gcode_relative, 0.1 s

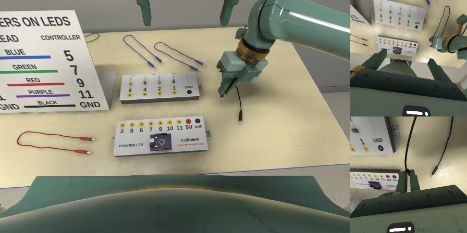R 438 -157 105, -15 18 -97, 20 -96 -20, 9. L 412 -18 344, 0 0 -100, 0 -100 0, 110. Base. Head 0 66. Camera 182 0 474, 41 0 -91, 0 -100 0

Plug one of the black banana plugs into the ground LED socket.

T1 G91 G1 X2.1 Y5.6 Z1.3 A1.0 B-2.9 C1.5 S0.0
